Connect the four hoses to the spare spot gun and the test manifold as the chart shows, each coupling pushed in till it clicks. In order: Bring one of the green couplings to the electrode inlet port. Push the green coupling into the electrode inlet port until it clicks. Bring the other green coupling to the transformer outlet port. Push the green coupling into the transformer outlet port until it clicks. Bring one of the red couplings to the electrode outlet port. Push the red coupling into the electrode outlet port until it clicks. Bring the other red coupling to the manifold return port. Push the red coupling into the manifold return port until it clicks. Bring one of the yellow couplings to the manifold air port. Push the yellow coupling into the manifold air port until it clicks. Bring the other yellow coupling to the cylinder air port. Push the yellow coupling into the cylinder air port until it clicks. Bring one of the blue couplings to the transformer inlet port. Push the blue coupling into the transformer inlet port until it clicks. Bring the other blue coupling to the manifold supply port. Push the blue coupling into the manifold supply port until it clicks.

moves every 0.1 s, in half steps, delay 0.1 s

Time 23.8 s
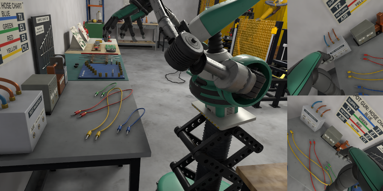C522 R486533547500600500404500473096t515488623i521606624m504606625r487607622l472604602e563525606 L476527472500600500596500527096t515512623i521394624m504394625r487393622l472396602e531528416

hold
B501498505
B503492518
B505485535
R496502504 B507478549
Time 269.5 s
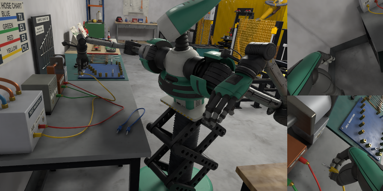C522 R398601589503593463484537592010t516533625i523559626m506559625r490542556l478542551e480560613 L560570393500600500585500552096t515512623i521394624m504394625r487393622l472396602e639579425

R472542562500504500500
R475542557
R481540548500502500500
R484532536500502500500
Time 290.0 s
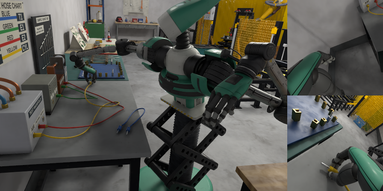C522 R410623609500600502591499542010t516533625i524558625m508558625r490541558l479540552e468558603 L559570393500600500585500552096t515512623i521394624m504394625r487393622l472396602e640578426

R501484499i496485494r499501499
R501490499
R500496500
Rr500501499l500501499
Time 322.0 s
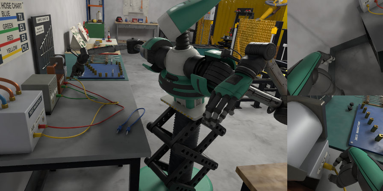C522 R378616604457586471484524596012t515528625i515566625m507543573r490541564l478539558e485557615 L560570393500600500585500552096t515512623i521394624m504394625r487393622l472396602e640578425

Ri500499500
hold
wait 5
R508488506
R515478511t500499500i500501500
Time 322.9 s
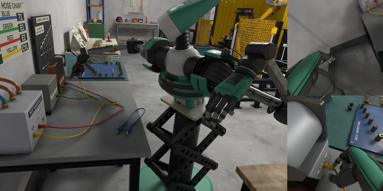C522 R378616604458586471484524596011t515529624i515565625m507543574r490541566l479539559e485557615 L560570393500600500585500552096t515512623i521394624m504394625r487393622l472396602e640578425

R518470511500498500500
R517468507501496499500t500498500i500502500
R518468503501494499500
R523470499504492499500t500498500i500502500
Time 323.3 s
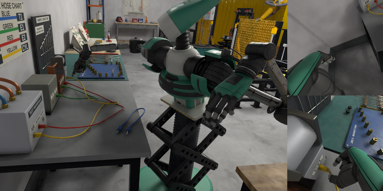C522 R382609607458586471483524596013t515527624i515567625m507543574r490541566l479539559e489556617 L560570393500600500585500552096t515512623i521394624m504394625r487393622l472396602e640578425

R526470493504492499500t500498500
R530472489504492499500t500498500i500502500
R529476485504490499500
R528482483503492497500t500498500
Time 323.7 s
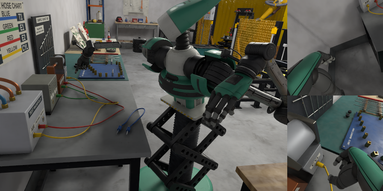C522 R388603605461587472477520595016t515525624i516569625m506543574r490541566l479539559e494555620 L560570393500600500585500552096t515512623i521394624m504394625r487393622l472396602e640578425

R524486484501494499500t500499500
R518492487501496499500
R510496494
R503498497500498500500
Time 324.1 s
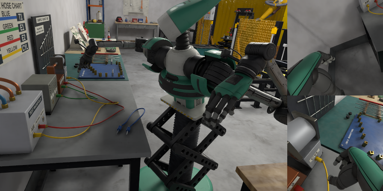C522 R393601602462588472473519594017t515524624i516569625m506543574r490541566l479539559e498555621 L560570393500600500585500552096t515512623i521394624m504394625r487393622l472396602e640578425

hold
hold
Rt500499501i500503501m500500501
Rt500491502i501511502m499501512
Rt500479501i501523501m498513533
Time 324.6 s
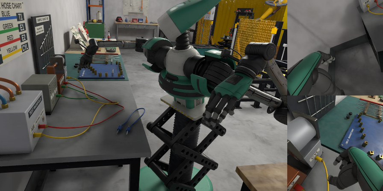C522 R393601602463588471473519594020t515523625i516571626m506543575r490541566l479539559e499555621 L560570393500600500585500552096t515512623i521394624m504394625r487393622l472396602e640578425

Rt500471499i504526500m498542546
Rt500474497i506520498m500553536
Ri506514497m502546514
Ri504507498m502526501
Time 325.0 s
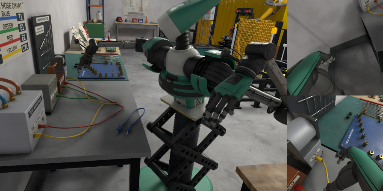C522 R393601602463588471473519594088t515492624i521600626m505589626r490541566l479539559e499555621 L560570393500600500585500552096t515512623i521394624m504394625r487393622l472396602e640578425

Rm501511499
hold
R506498489500498500500t500501500i500499500m500499500
R515496471501494499500i500499501
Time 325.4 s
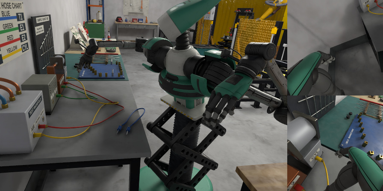C522 R393601601463588471473519594096t515488623i524605624m506606625r490541566l479539559e499555621 L560570393500600500585500552096t515512623i521394624m504394625r487393622l472396602e640578425

R524494449504490499500t500504501i500496501m500495500e503504500
R531494430506488498500t500507502i500494501m500498500
R538494419507486496500t500505501i500496501m500498500
R539494417507484496500t500504500i500497500m500495500
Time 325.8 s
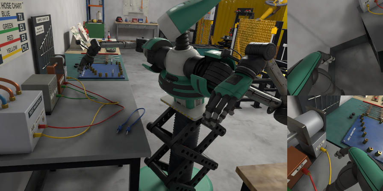C522 R399600589466590471466516593092t515494625i523600625m506603625r490541566l479539559e499555621 L560570393500600500585500552096t515512623i521394624m504394625r487393622l472396602e639578425

R540494419506484498500t500506501i500497501m500496500r500500499
R543494419506482498500t500500499i500499500m500498500r500499500
R544496421507482496500t500503500i500496500m500495500e482506495
R542496420507484496500i500498499
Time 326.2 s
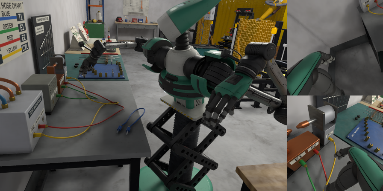C522 R408599572471592473455512588085t515498625i523597626m506599625r490540566l479539559e497554620 L560570393500600500585500552096t515512623i521394624m504394625r487393622l472396602e639578425

R540496419506484498500t500504500i500493500m500490500
R542502420506484498500t500504500i500496500m500495500
R543502419506484498500t500508500i500492500m500495500
R542502418507484496500t500504500i500497500m500495500
